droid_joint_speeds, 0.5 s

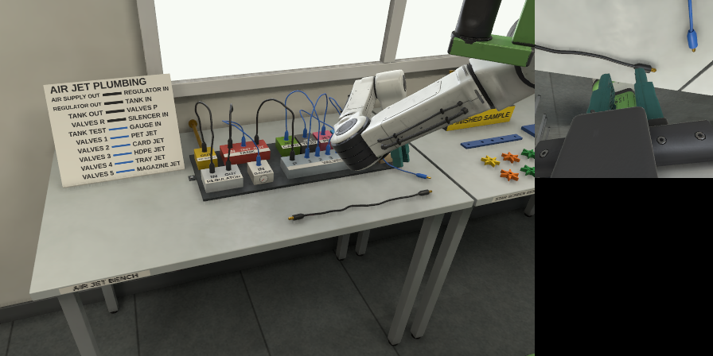R joints -14 48 91 96 -67 -101 -68, 548 -280 100, -33 9 -94, -27 -96 0, 26. Torso joints 545. Base. Camera 419 825 755, 37 -73 -57, -88 -47 2

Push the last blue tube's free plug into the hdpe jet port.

[0.55, -0.26, -0.46, -0.92, -0.48, 0.19, -0.05, 0.69, -0.002, 0.000, 0.000, 0.000]
